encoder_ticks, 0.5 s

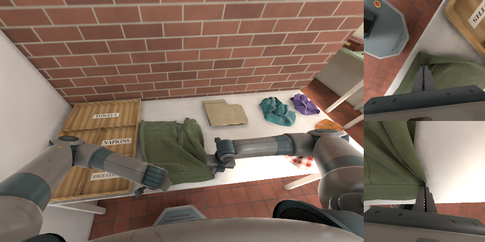R joints 48 49 -94 129 46 -82 95, 353 -216 823, 0 0 -100, -18 -98 0, 3. L joints 55 24 -111 131 29 -93 -114, 350 73 829, 26 0 -96, 72 67 19, 3. Torso joints 847. Base. Head -7 51. Camera 131 -10 1566, 63 -7 -78, -11 -99 0
2596,2603,979,3518,2567,1119,3131,3,2675,2326,782,3533,2375,990,750,3,847,0,0,2048,1974,2624

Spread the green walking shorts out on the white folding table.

2589,2614,977,3510,2561,1135,3118,20,2670,2323,779,3524,2370,995,749,20,847,0,0,2048,1974,2624
